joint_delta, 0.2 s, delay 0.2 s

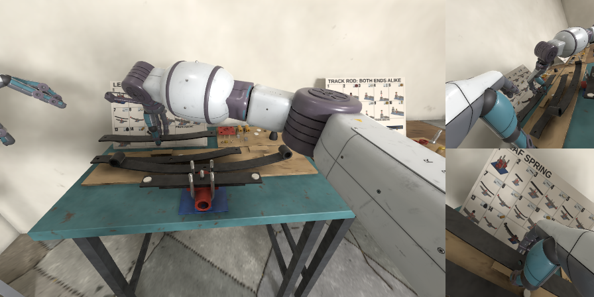R joints 130 5 -86 73 58 -81 68, 890 199 92, -1 0 -100, 100 1 -1, 39, tips 22 26 153, 30 85 154, 5 85 154. L joints 96 78 -36 93 122 -63 -29, 736 468 233, 21 -40 -89, -70 57 -42, 119, tips 21 14 152, 30 -130 154, 6 -130 154. Torso joints 282. Base. Head -4 31. Camera 268 -6 404, 85 -6 -52, -7 -100 0

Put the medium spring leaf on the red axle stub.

R530543521568538455508485t502531491i499482494m501489496 L503501501501499498503500 T497
